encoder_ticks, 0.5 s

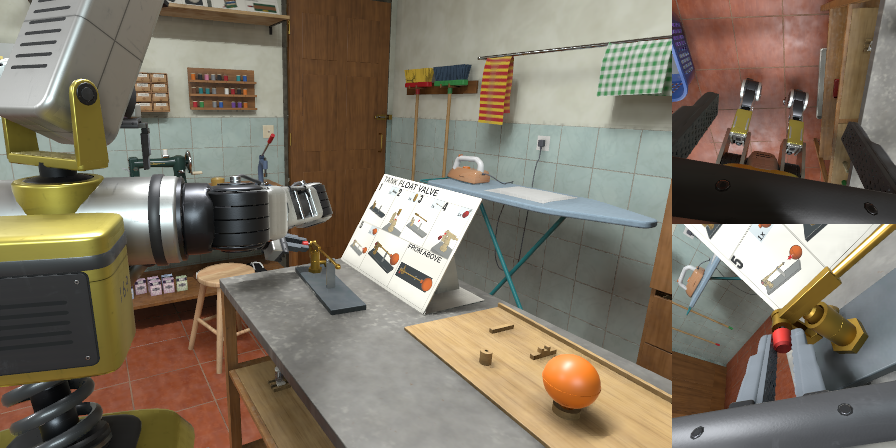R joints 81 34 -107 72 -156 98 157, 595 -404 89, 35 -88 -31, -80 -11 -60, 15. L joints 123 13 -87 79 120 -105 71, 404 15 348, 0 0 -100, 0 -100 0, 110. Torso joints 379. Base. Camera -603 -216 472, 94 -22 -26, -23 -97 1
2974,2433,827,2865,269,3162,3829,15,3443,2197,1057,2949,3415,853,2857,110,379,0,0,2048

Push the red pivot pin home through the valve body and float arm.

2974,2439,828,2864,267,3155,3827,9,3443,2197,1057,2949,3415,853,2857,110,379,0,0,2048
